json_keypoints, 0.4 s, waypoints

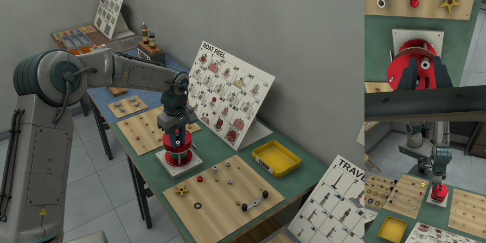R 445 406 125, -1 0 -100, -94 -34 1, 25. Camera 266 -257 731, 23 76 -61, 94 -33 -5
{"arm": {"points": [446.4, 406.1, 244.9, 466.5, 413.6, 124.7, 424.4, 398.3, 125.1]}}

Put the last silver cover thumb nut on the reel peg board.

{"arm": {"points": [445.4, 406.2, 244.9, 454.1, 409.1, 124.8, 435.3, 402.3, 125.0]}}
